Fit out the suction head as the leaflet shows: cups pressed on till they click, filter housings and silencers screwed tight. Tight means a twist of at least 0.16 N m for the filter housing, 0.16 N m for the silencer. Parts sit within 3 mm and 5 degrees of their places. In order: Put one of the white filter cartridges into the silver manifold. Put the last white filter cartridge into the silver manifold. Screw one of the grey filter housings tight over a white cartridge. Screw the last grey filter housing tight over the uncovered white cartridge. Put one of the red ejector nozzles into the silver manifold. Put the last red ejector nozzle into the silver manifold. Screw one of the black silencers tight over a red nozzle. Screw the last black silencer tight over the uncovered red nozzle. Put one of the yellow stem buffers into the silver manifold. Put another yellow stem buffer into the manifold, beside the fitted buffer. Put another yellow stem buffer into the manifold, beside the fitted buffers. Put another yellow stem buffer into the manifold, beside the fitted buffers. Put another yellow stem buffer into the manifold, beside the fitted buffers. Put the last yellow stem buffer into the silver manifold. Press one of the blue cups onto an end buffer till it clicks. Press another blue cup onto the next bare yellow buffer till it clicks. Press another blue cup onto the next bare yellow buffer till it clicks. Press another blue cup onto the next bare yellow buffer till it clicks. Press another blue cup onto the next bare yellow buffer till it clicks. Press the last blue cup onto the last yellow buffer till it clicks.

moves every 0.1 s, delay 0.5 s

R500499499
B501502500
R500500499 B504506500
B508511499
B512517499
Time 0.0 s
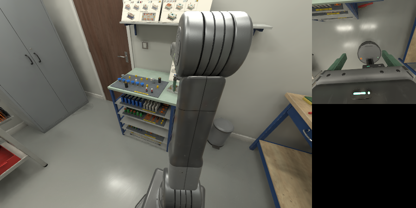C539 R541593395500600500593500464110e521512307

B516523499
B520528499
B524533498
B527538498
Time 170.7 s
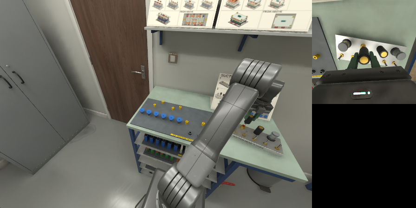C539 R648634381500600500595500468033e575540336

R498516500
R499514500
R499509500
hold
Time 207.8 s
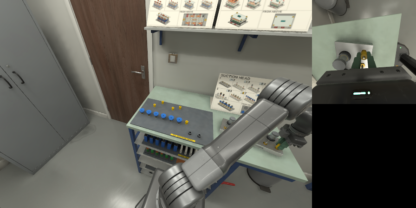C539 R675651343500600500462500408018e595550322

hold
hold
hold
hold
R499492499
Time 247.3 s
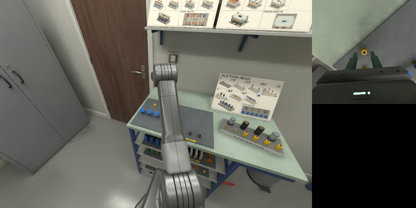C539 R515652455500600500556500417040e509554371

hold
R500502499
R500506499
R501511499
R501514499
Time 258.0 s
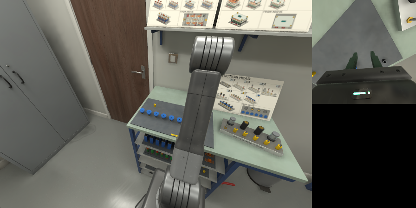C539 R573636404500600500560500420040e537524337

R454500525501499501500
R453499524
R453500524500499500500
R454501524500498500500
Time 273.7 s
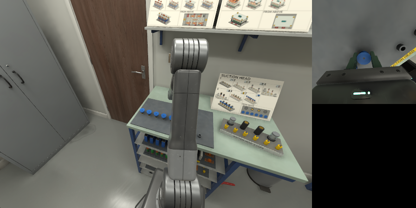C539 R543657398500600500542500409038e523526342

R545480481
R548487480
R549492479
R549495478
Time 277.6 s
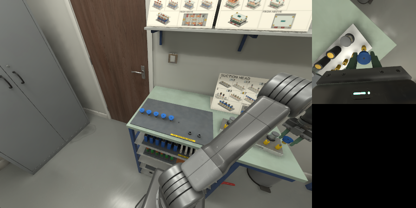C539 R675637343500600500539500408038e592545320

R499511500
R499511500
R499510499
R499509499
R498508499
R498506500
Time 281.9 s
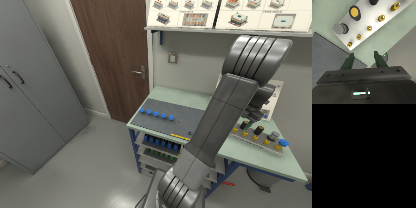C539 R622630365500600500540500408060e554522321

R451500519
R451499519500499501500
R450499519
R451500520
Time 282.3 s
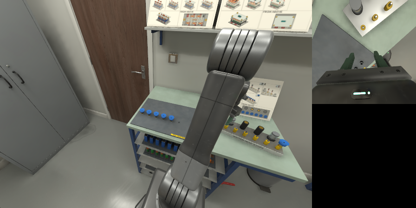C539 R598630375501600500541500409060e543518321

R451501520
R451503519
R451505519501499501500
R452509519
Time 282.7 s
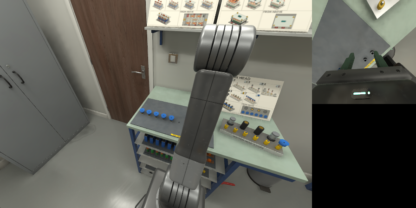C539 R576629383501600500541499409060e534517321

R454514518
R459521516
R466527513500499500500
R478527509
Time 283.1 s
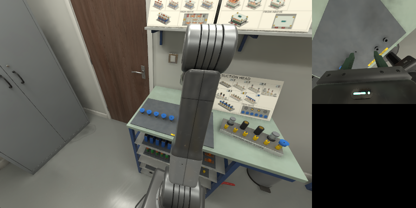C539 R555630392500600499542499409060e527517323

R489524504
R496517500
R499511499
R500505499
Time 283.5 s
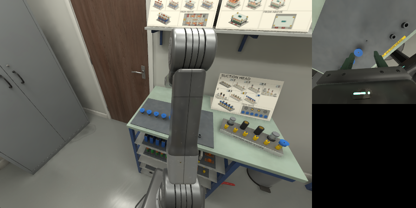C539 R535637400500600500542500409060e520519330

hold
hold
hold
hold
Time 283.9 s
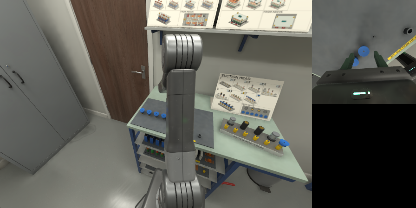C539 R528647403500600499543499410060e516524338

R501499499
R502499499
hold
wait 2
R500504499
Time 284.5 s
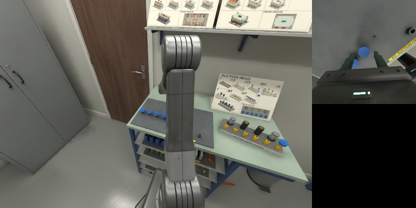C539 R528649403500600500543500410060e516524339

R501509499
R501515499
R500518499
R500515499
R500509499
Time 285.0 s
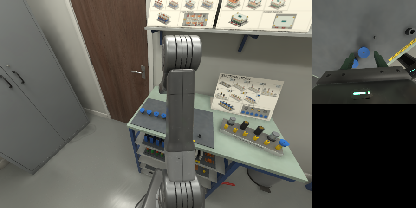C539 R529649403500600500543500410060e517524339

R500504499
hold
hold
R500499498500500500469
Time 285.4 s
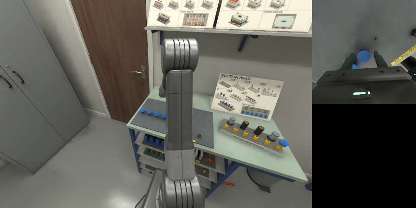C539 R529656403500600500543500410060e516527343

hold
hold
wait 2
R501500499
hold
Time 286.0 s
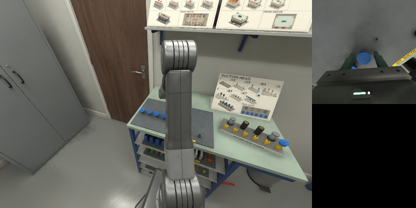C539 R529658403500600500543500410060e516528345

hold
R500493499
R501484499
R505470497501501500500
R511459495500503500500
R521457491500504500500
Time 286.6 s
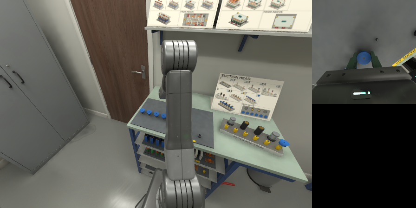C539 R529658403500600500543500410038e516528345

R532461487500503500500
R540469483500503500500
R545477481500504500500
R548485481500504500500
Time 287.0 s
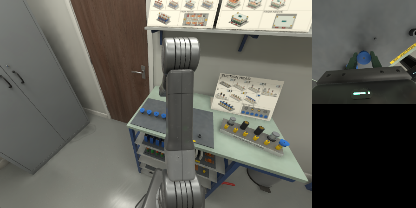C539 R530651402500600500543500410038e517525340

R550490480499503500500
R551494480499503499500
R551497480500503499500
R550499480500503499500
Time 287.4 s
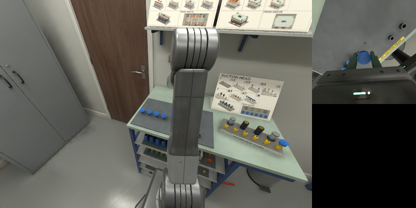C539 R540635399500600501539501408038e523518327

R550500479500504499500
R551500479500504499500
R551500480500503500500
R550500480500503500500
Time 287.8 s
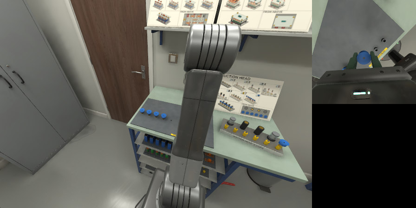C539 R564629389499600500533500406038e530517322

R550500480499504499500
R550499479499504499500
R550500480500503499500
R550500480500503499500
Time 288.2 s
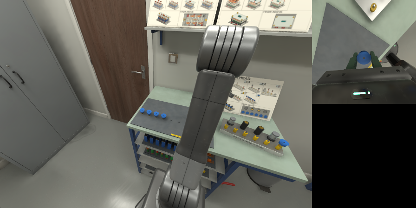C539 R586629381500600500528501404038e538517321

R550499480500504499500
R549499479500504499500
R549500479500503500500
R549501480500503500500
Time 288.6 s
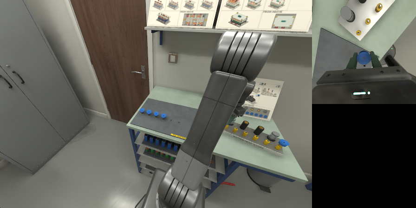C539 R608629372499600500523500403038e549520322

R549502480500504499500
R547503481500503499500
R544504482500503499500
R535506485500503499500
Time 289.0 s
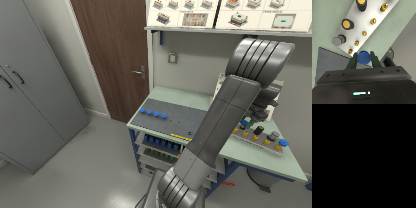C539 R630629363500600500517500402038e561525322

R524508489
R513508494
R505507498
R500504499
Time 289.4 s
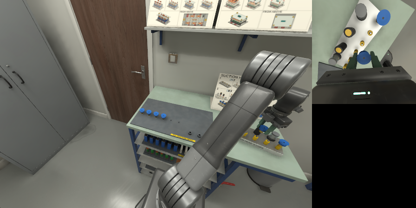C539 R652630355499600500513500401038e575532322

hold
hold
hold
hold
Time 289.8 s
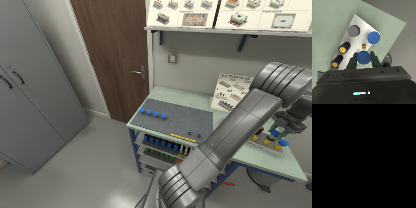C539 R664634350500600500510500401038e583539322

hold
R497499500
hold
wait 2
R499504500
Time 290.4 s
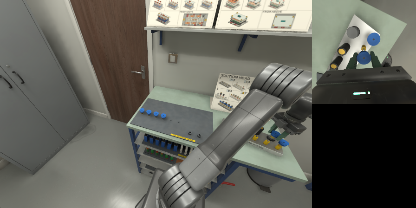C539 R664635350500600500510500400038e584539322

R498509500
R498514500
R499515500
R499514500
R499511499
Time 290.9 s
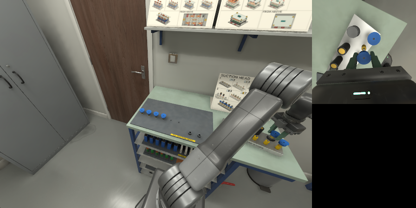C539 R664635350500600500510500400038e584539322

R498509499
R499508500
hold
R498504500
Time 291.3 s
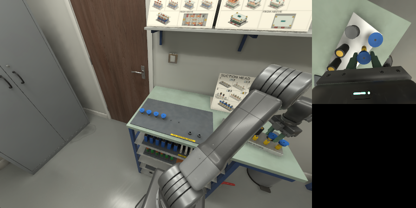C539 R664641351500600500510500400038e585541323

hold
hold
R498500500
R498497500
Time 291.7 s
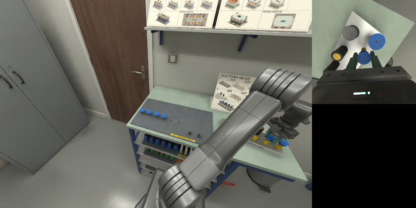C539 R664645351500600500510500401038e587542324

hold
hold
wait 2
R499498500501501500515
R499499500501501500514
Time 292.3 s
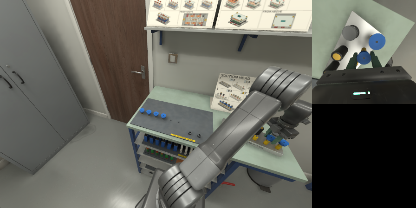C539 R664645350500600499510499401038e586542324

R499499500501500500500
hold
hold
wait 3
R498492499
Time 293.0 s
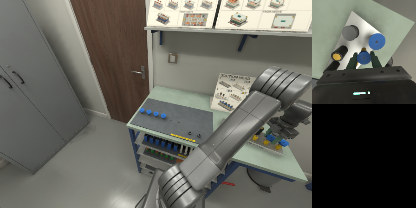C539 R664645350500600499509499400038e586542324

R498484499
R497476500
R492473502500499500500
R478475508500498500500
R463481513500498500508
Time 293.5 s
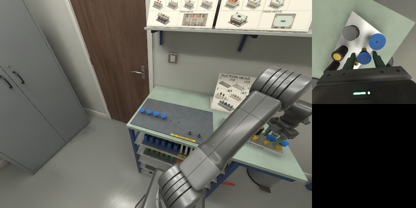C539 R664645351500600500510500400052e586542324

R454487517500497500500
R451492518500497500500
R450495519500497500500
R449497519500496501500
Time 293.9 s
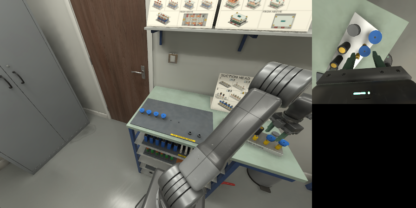C539 R663636351500600500510500401052e583538323

R449498518500496501500
R449498518500497500500
R449498519500497500500
R449499519500497501500
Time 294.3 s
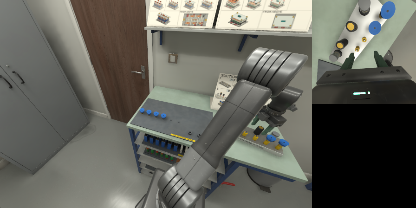C539 R645630358501600500514500401060e570529322

R449499518500497501500
R449499518500496500500
R450499518500496500500
R450500518500497501500
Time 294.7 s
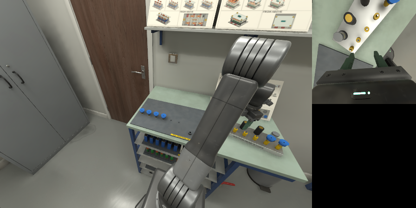C539 R620630367501600500520500402060e557523322

R450499518501497501500
R450499519501497500500
R449499519500497500500
R450499519500496501500
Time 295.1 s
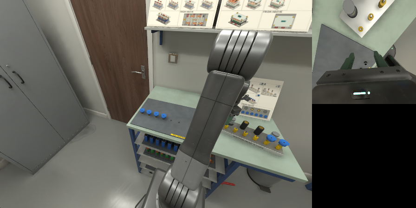C539 R601629375500600500524500403060e545519322

R450500518500496501500
R450500518501497501500
R450500518501497500500
R450501518500497500500
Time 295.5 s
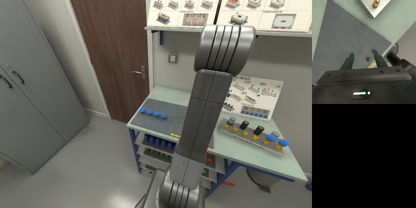C539 R577629384501600500529500404060e536517322

R450503519500496501500
R451505519500496501500
R452509518500497501500
R453514517501497501500
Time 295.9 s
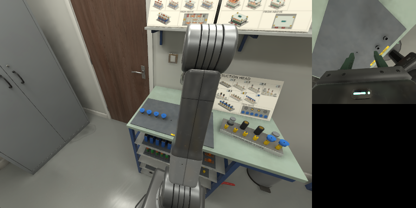C539 R555629393500600500534500406060e528517323

R458521515501497501500
R466526513500497500500
R478527509500498500500
R489524504501498501500
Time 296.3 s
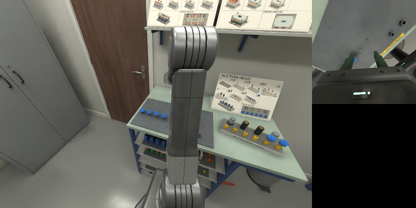C539 R533631401501600499539499408060e520518327

R496517500
R500510499
R501505499
hold
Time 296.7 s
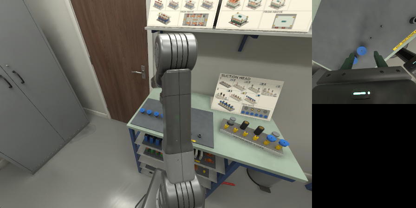C539 R516641408501600499543499410060e512523336

hold
hold
hold
hold
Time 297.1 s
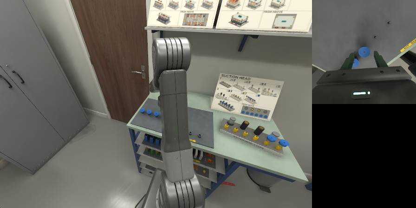C539 R514648408500600500545500411060e510526341

R502499498
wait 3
R500504499
R500509499
R500515499
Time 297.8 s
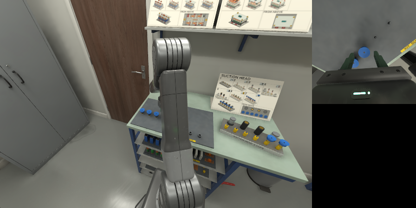C539 R514649408500600500545500411060e510526341

R500518499
R501515499
R501509499
R500504499
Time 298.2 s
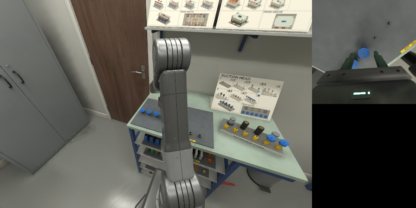C539 R515650408500600500545500410060e510526341

R500501498
hold
R501499499500500500469
hold
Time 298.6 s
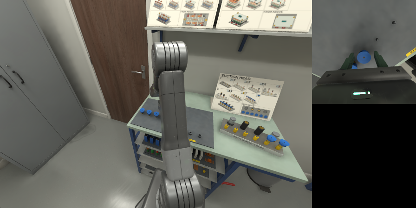C539 R515657408500600500545500410060e509529346

hold
hold
hold
hold
hold
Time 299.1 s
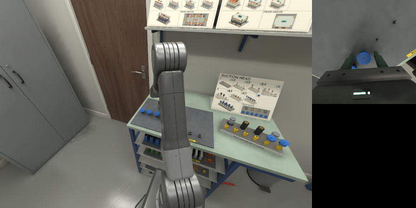C539 R515658408500600500545500410060e509530347

hold
R500492499
R501483498
R505469497500501500500
R511459495500503500500
R522457491500504500500
R533461487500503500500
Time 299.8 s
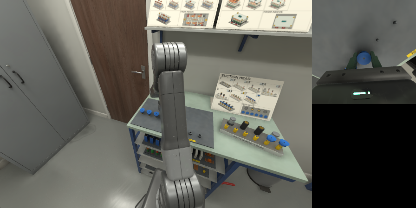C539 R515658408500600500545500410038e509530347

R542469484500503500500
R547478482500503500500
R549485481499504499500
R551490481499504499500
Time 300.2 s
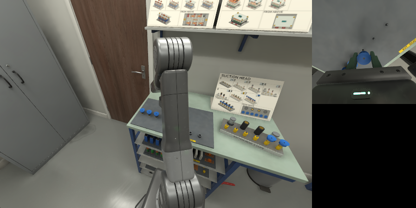C539 R517646407500600500543500410038e512524339

R551495481500503499500
R551497481500503500500
R552499480500503500500
R552500480500504499500
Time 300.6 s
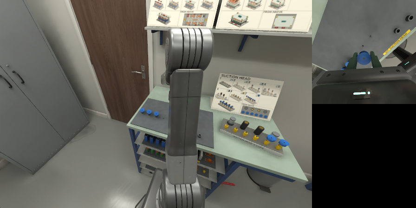C539 R534632401499600501538501408038e520518328

R551500480500504499500
R551500481500503499500
R552500481500503499500
R552499481500503499500
